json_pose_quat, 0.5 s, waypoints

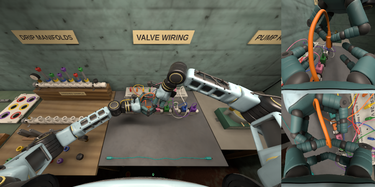R 445 -91 216, 9 22 -97, 95 -32 1, 5, tips 19 -10 107, 19 12 107, -19 4 106, -19 -4 106. L 452 -77 203, 20 -98 -2, -98 -20 1, 64, tips 19 40 123, 19 -40 123, -19 -40 123, -19 40 123. Base. Head 0 49. Camera 132 0 649, 66 0 -75, 0 -100 0
{"right": {"position": [0.445, -0.091, 0.216], "rotation": [0.065, -0.805, -0.580, -0.102], "gripper": 0.005, "thumb": [0.019, -0.010, 0.107], "index": [0.019, 0.012, 0.107], "middle": [-0.019, 0.004, 0.106], "ring": [-0.019, -0.004, 0.106]}, "left": {"position": [0.452, -0.077, 0.203], "rotation": [0.446, 0.555, -0.449, 0.539], "gripper": 0.064, "thumb": [0.019, 0.040, 0.123], "index": [0.019, -0.040, 0.123], "middle": [-0.019, -0.040, 0.123], "ring": [-0.019, 0.040, 0.123]}, "base": [0.000, 0.000, 0.000], "head": [-0.001, 0.850]}

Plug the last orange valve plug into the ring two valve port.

{"right": {"gripper": 0.000, "thumb": [0.019, 0.006, 0.093], "index": [0.019, -0.011, 0.083], "middle": [-0.019, -0.016, 0.084], "ring": [-0.019, 0.015, 0.083]}, "left": {"position": [0.469, -0.037, 0.210], "thumb": [0.019, 0.039, 0.123], "index": [0.019, -0.041, 0.123], "middle": [-0.019, -0.040, 0.124], "ring": [-0.019, 0.039, 0.123]}}
